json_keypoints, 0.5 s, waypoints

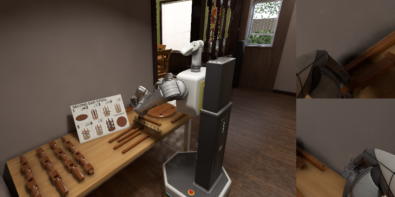R 661 -294 746, 20 0 -98, 98 0 20, 46, tips 14 20 134, 25 82 135, 6 82 135, -11 83 131. L 750 -46 636, 0 0 -100, -100 -1 0, 14, tips 16 -32 134, 25 -63 135, 7 -63 135, -11 -63 131. Base. Camera -511 1034 1411, 65 -65 -39, -72 -69 -4
{"right": {"points": [636.8, -294.7, 863.8, 629.0, -294.4, 739.6, 693.7, -294.3, 753.1], "thumb": [13.5, 19.6, 133.8], "index": [24.7, 81.9, 135.3], "middle": [6.4, 82.1, 135.4], "ring": [-11.3, 82.9, 131.4]}, "left": {"points": [749.8, -45.2, 756.1, 732.6, -46.0, 636.1, 766.8, -45.5, 636.1], "thumb": [15.6, -32.3, 133.8], "index": [25.2, -62.7, 135.4], "middle": [7.2, -62.9, 135.1], "ring": [-11.3, -62.8, 131.4]}, "base": [0.0, 0.0, 0.000]}

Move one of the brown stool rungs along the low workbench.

{"right": {"points": [636.7, -294.8, 863.8, 628.8, -294.5, 739.6, 693.6, -294.4, 753.1], "thumb": [13.9, 20.1, 133.7], "index": [24.7, 82.2, 135.0], "middle": [6.4, 82.3, 135.8], "ring": [-11.3, 83.0, 131.3]}, "left": {"points": [690.9, -37.8, 819.9, 680.8, -36.7, 699.9, 700.8, -39.7, 699.9], "thumb": [18.7, -60.7, 123.5], "index": [22.5, -47.0, 129.2], "middle": [6.5, -54.2, 131.6], "ring": [-11.3, -58.3, 129.4]}, "base": [0.0, -0.1, 0.000]}
